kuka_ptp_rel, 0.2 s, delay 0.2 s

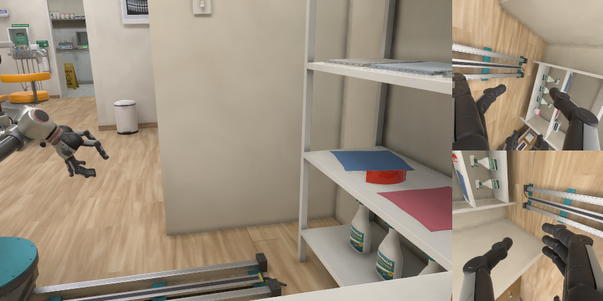R joints 19 28 -67 121 -11 -78 -119, 509 -86 80, 69 15 -70, -69 -16 -71, 50, tips 0 -35 145, 23 33 147, 0 33 147, -23 33 147. L joints -2 5 -57 113 -45 -87 -116, 453 71 80, 75 17 -64, 63 14 77, 74, tips 0 47 145, 23 -101 131, 0 -45 147, -23 -101 131. Torso joints 532. Base. Camera 742 -1337 477, 16 94 -29, 98 -18 -3

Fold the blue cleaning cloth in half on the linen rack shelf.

R: PTP_REL {A1 0.09, A2 -0.01, A3 0.03, A4 -0.20, A5 0.19, A6 0.14, A7 0.01}
R: GRIP(50.6)
L: PTP_REL {A1 0.10, A2 -0.04, A3 0.09, A4 -0.17, A5 0.17, A6 0.05, A7 -0.02}
L: GRIP(74.4)
SET_base({forward 7.6, left 0.0, turn_left -0.11})
